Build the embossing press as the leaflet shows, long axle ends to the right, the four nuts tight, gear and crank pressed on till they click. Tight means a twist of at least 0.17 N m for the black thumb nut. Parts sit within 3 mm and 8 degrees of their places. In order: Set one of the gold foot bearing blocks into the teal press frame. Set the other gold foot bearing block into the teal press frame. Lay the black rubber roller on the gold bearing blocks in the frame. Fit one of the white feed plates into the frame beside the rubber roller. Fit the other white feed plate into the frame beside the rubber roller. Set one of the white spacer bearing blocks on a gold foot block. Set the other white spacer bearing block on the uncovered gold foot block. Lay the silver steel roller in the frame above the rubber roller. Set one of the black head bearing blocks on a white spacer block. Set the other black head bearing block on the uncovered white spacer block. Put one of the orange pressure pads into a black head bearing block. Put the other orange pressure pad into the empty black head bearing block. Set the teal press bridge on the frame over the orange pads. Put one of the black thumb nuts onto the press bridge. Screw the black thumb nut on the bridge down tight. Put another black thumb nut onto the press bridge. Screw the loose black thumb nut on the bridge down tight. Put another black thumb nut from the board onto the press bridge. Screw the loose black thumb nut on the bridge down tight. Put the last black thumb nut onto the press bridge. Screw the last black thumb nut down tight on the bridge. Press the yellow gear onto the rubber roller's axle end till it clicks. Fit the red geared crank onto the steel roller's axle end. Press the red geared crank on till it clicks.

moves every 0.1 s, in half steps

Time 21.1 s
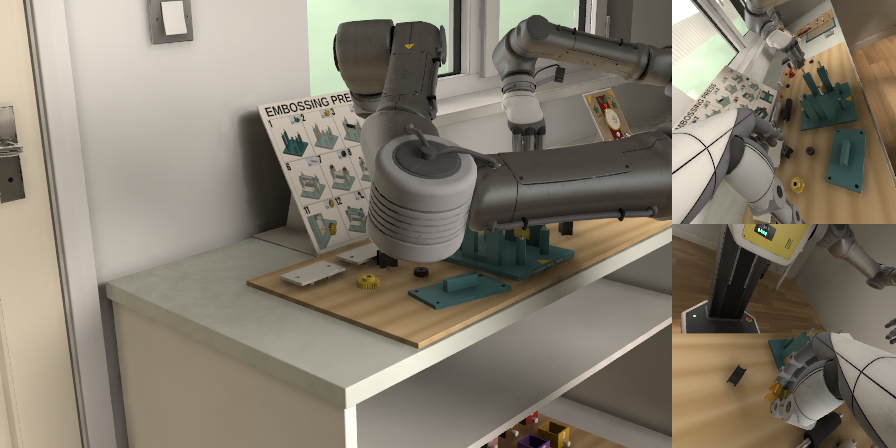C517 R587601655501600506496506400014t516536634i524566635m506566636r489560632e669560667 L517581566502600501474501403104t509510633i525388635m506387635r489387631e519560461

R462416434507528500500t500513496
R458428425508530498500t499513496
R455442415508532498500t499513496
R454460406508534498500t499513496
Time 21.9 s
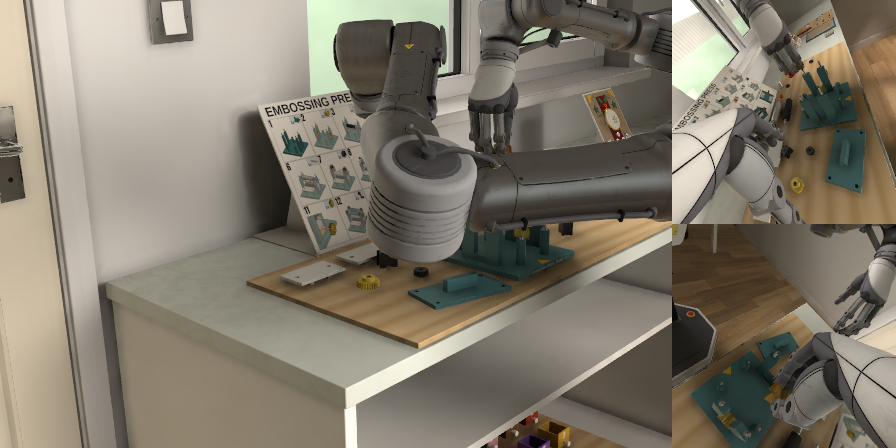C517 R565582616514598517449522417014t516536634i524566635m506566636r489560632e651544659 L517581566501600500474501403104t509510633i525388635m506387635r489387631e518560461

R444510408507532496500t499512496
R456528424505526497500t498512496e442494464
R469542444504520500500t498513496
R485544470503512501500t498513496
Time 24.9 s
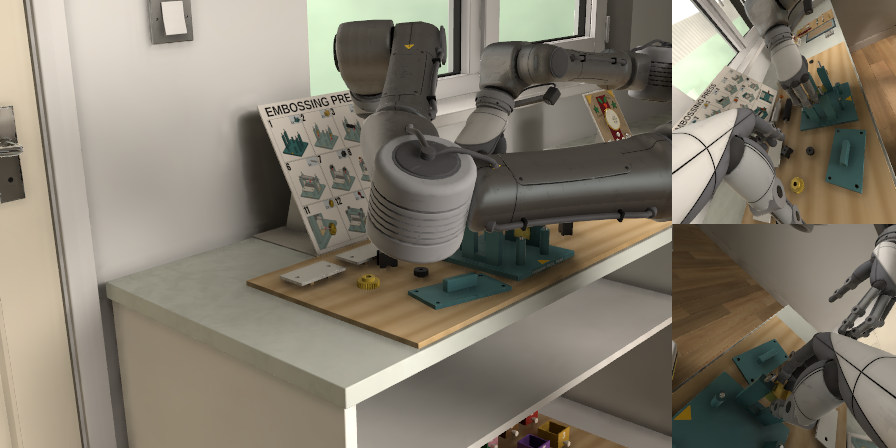C517 R556600602501600505439504420015t516535634i525567635m507565635r489560632e648558659 L517581566502600501474501403104t509510633i525388635m506387635r489387631e518560461

R504536500499498498500t496512496
R504544500502502496500t496512496
R505550501504504495500t496512496m500495498
R503548501505506493500t496512496e489516493
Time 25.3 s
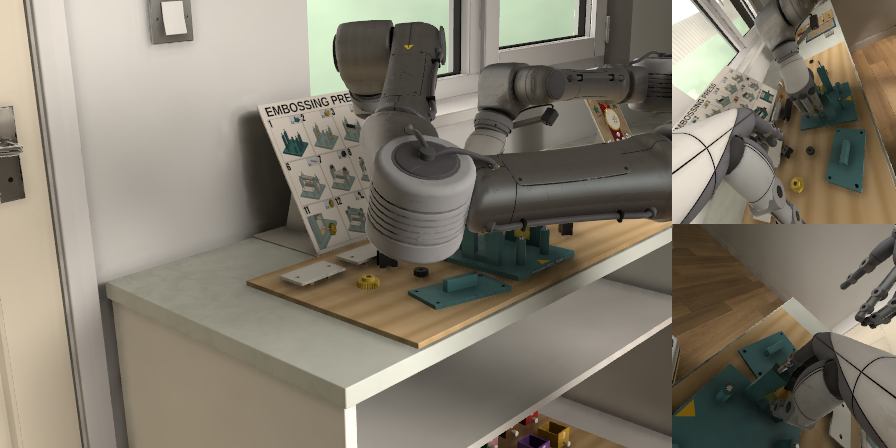C517 R556609602503600506438507421015t516535634i525567635m506565636r489561632e647563658 L517581566502600501474501403104t509510633i525388635m506387635r489387631e518560461

R501546502505504493500t496512496e482510490
R501540502508502493500t496512496r500499499
R503534501509500492500t496512496
R503524501509500495500t496512497r500498499
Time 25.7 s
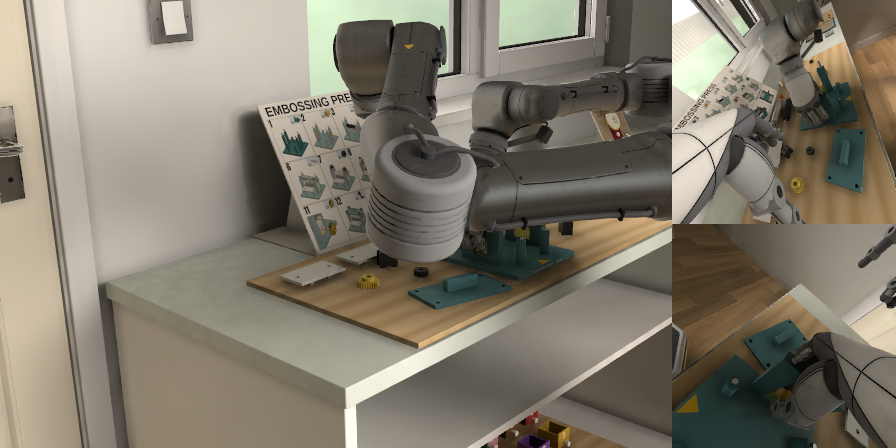C517 R556618602510599511437515423015t516535634i525567635m507566636r489560631e644564656 L517581566501600501474501403104t509510633i525388635m506387635r489387631e519559461

R504516502t496512496
R504508502t496512496r500499500
Rt496512496
Rt496512496
Rt496512496
Rt497509497i499494498m500496499
Rt499503499i500498499m500499499
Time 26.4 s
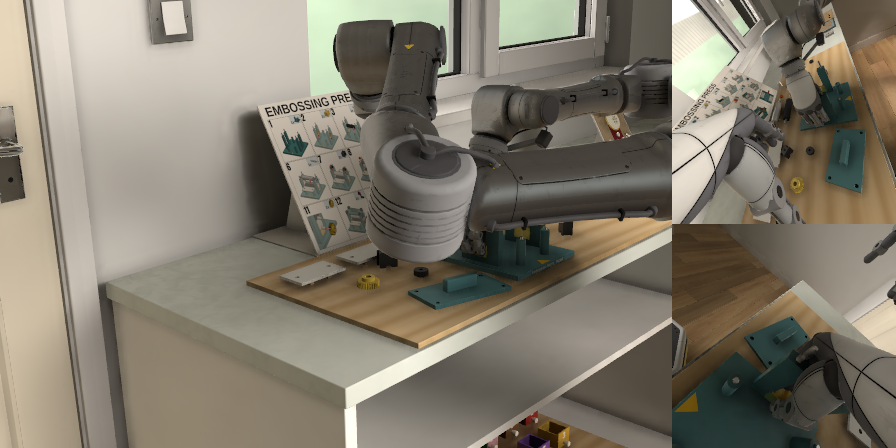C517 R556619602510599512437516424015t516535634i525567635m507565635r489560631e644565656 L517581566502600501474501403104t509510633i525388635m506387635r489387631e518560461

Rt500499500i500501500m500501500r500501500
hold
Rt500499500i500501500m500501500r500502500
Ri500501500m500501500
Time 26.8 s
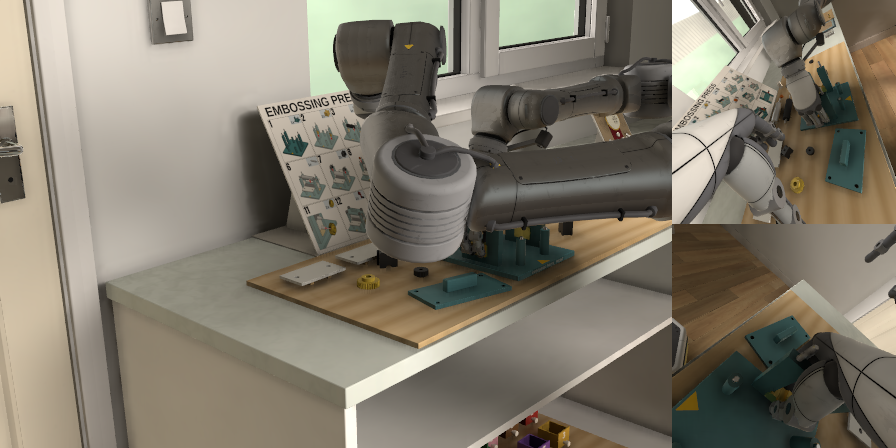C517 R556620602510599513437516424019t516533634i525569635m507567635r489562631e644565656 L517581566502600501474501403104t509510633i525388635m506387635r489387631e518560461

Rt500497500i500503500m500503500r500503500
Rt499494500i500506500m500508500r500508500
Rt499495500m500506500r500510500
Ri500503500r500510500
Ri499500500
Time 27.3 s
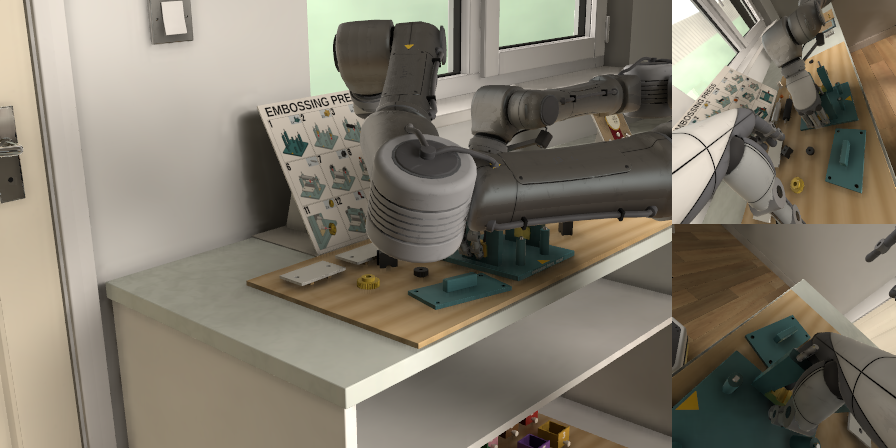C517 R556620602510599513438516424030t515528634i525574635m507574635r489572631e644565656 L517581566502600501474501403104t509510633i525388635m506387635r489387631e518559461

Ri500499500
R504498502
R504482502496502500500
R503458501493502504500
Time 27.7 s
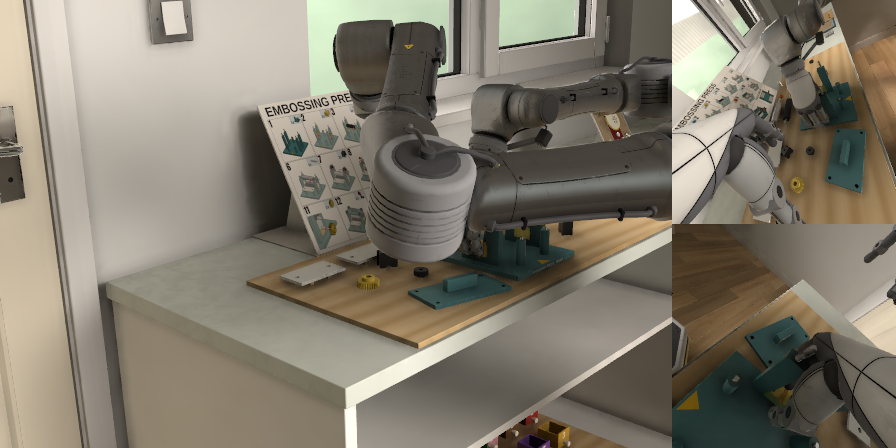C517 R556619602510599513437516424030t515527634i525574635m507574635r489574631e644564656 L517581566502600501474501403104t509510633i525388635m506387635r489387631e518560461

R504430500487504510500
R505408501485506514500 L506498503500498500500t500498500i500502500m500502500r500502500
R506396503489504509500 L513504522502492499500t501495501i500505501m500505500r500505500
R508394507495502503500e506442503 L520510546504484500500t501492500i500508500m500508500r500508500
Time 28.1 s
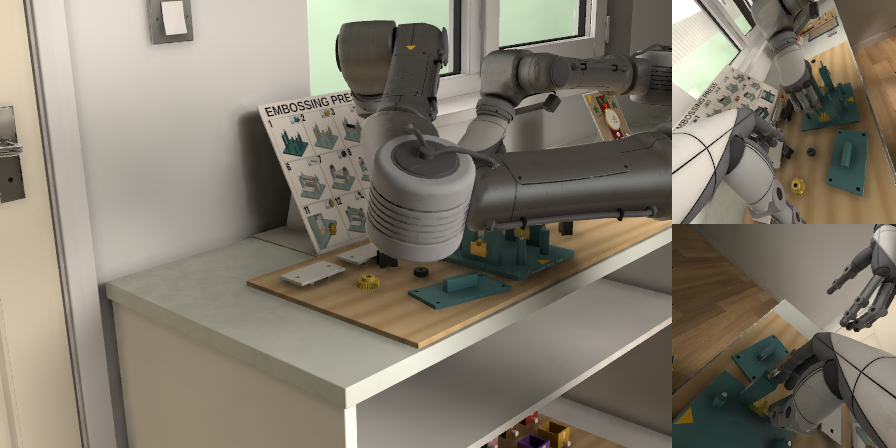C517 R556600602503600503434504425030t515527634i525574635m507574635r489575631e649558659 L518582568502600501477502403102t509508633i525390635m506389635r489389631e518560462

R523410524498508501500 L528516572504474500500t502491500i500509500m500510500r500510500
R545428545500514500500 L535520591504468500500t502490500i500510500m500511500r500511500
R564454567498520501500 L542522600505464501500t502490500i500510500m500511500r500511500
R574480579497522499500 L546524598508464502500t502489500i500511500m500511500r500511500
